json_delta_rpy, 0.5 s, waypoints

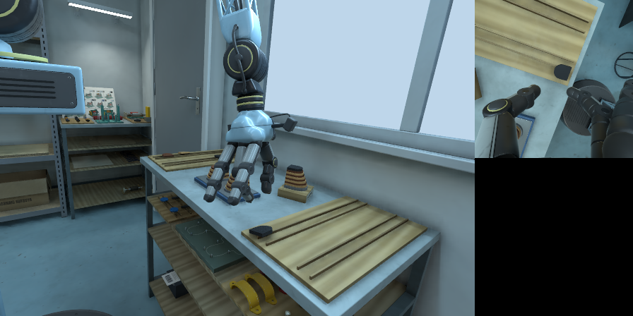R 489 -234 100, 4 -22 -97, -95 -30 3, 49, tips 0 -38 176, 30 125 157, 0 35 178, -30 124 157. Base. Camera 134 -631 307, 57 78 -25, 81 -58 7

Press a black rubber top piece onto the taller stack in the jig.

{"arm": {"position": {"x": -10.2, "y": -26.3, "z": -35.5}, "rotation": {"roll": -3.4, "pitch": -1.4, "yaw": -9.7}, "thumb": {"thumb_x": 0.0, "thumb_y": 0.3, "thumb_z": 0.0}, "index": {"index_x": 0.0, "index_y": -0.9, "index_z": 0.9}, "middle": {"middle_x": 0.0, "middle_y": 0.1, "middle_z": -0.1}, "ring": {"ring_x": 0.0, "ring_y": -0.2, "ring_z": 0.2}}}
